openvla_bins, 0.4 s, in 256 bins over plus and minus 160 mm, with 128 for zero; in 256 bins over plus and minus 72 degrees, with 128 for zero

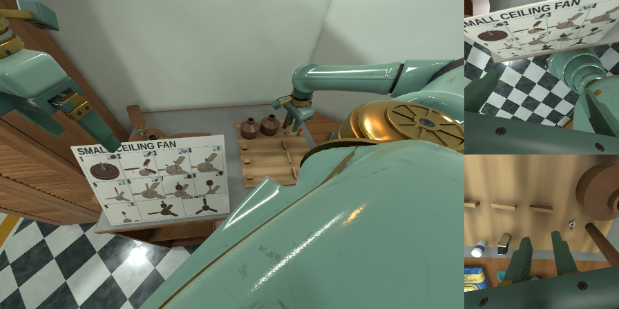R 249 -118 640, 12 54 84, -39 -75 53, 27. L -248 -31 254, 0 58 81, 96 24 -17, 110. Base. Head -46 54. Camera 1397, 0 -58 -81

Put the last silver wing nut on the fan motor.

143 96 170 129 115 107 63 128 128 128 128 128 128 255 128 128 128 128 128
